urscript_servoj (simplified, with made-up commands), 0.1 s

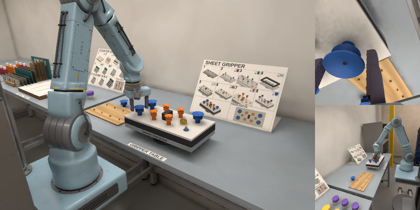R joints -23 16 -13 130 -2 42 -77, 405 79 981, -4 2 -100, -94 34 4, 58. Torso joints 530. Base. Camera -243 -644 1370, 69 62 -37, 66 -75 -4
servoj([-0.4038, 0.2842, -0.2249, 2.2753, -0.0359, 0.7283, -1.3518])
rq_move(49)
set_torso([0.530])
set_base([0.000, 0.000, 0.0000])

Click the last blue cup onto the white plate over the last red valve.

servoj([-0.4922, 0.2705, -0.2771, 2.2068, -0.0582, 0.8271, -1.2516])
set_base([0.000, 0.000, 0.0002])
